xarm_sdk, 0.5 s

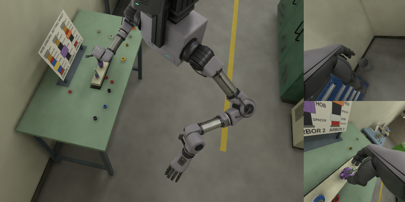R 142 -520 149, 0 -1 -100, -63 -78 0, 41, tips 14 17 124, 23 73 125, 5 73 125, -12 42 56, -28 40 51. L 408 432 305, 0 0 -100, -100 0 0, 96, tips 15 12 123, 26 -105 124, 5 -106 125, -16 -106 122, -40 -102 103. Base. Camera 799 572 1677, -38 -32 -87, -69 73 3
right.set_servo_cartesian([141.7, -519.8, 149.4, 179.9, -0.4, -39.1])
right.set_gripper_position(365)
right.move_thumb(14.4, 17.2, 124.2)
right.move_index(22.9, 73.5, 125.4)
right.move_middle(5.0, 73.3, 125.3)
right.move_ring(-11.7, 41.7, 56.1)
right.move_little(-27.7, 39.9, 51.3)
left.set_servo_cartesian([408.1, 432.3, 305.2, -180.0, 0.0, -90.0])
left.set_gripper_position(850)
left.move_thumb(15.0, 12.0, 123.1)
left.move_index(25.9, -105.4, 124.4)
left.move_middle(5.0, -106.2, 125.3)
left.move_ring(-16.1, -106.3, 121.7)
left.move_little(-39.7, -102.0, 103.2)
base.move(0.0, 0.0, 0.0)

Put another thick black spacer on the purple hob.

right.set_servo_cartesian([174.1, -489.2, 207.7, 180.2, -0.3, -5.5])
right.set_gripper_position(357)
right.move_thumb(15.4, 19.2, 124.2)
right.move_index(22.7, 74.4, 125.4)
right.move_middle(5.0, 74.2, 125.3)
right.move_ring(-11.5, 39.8, 65.1)
right.move_little(-27.5, 38.0, 58.6)
left.set_servo_cartesian([407.9, 432.0, 305.0, -180.0, 0.0, -90.0])
base.move(-0.1, -0.2, 0.0)
